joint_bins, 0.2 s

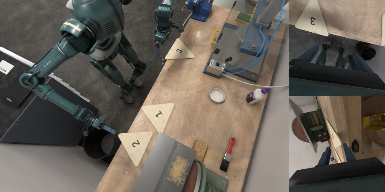R joints 108 120 -143 105 -128 -15 -75, 362 -539 911, 95 1 -32, -32 0 -95, 40. L joints 103 17 -89 96 -77 93 -100, 416 9 1088, 0 0 -100, 0 -100 0, 110. Torso joints 430. Camera 633 -510 1752, -24 28 -93, 88 47 -8

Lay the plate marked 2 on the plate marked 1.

98 96 113 116 193 67 82 92 126 128 127 129 126 126 128 255 132
